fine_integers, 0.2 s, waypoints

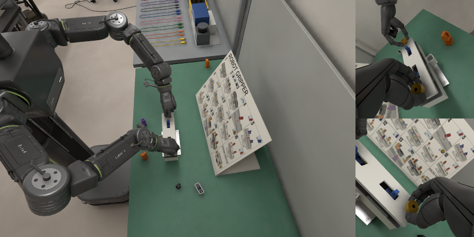R 552 -220 126, -2 0 -100, 99 15 -2, 17, tips 12 26 104, 20 56 105, 5 55 105, -8 35 49, -18 34 44. L 552 -22 126, 0 3 -100, -16 99 3, 17, tips 15 -24 104, 20 -53 105, 5 -53 105, -8 -34 48, -18 -35 43. Base. Camera 614 -592 912, -2 56 -83, 100 -7 -7
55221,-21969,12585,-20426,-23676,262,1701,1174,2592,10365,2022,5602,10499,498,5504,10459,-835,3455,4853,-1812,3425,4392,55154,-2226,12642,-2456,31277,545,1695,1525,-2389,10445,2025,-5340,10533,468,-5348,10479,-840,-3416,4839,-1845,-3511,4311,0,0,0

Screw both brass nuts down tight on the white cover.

55364,-21892,12803,-26662,-16588,89,200,1431,3860,9980,1876,4684,10221,496,4802,10176,-838,3499,4768,-1782,3424,4379,55145,-2190,12716,7053,30656,67,244,1124,-3401,10140,1937,-4751,10370,541,-4925,10367,-845,-3410,4844,-1825,-3542,4250,11,5,3
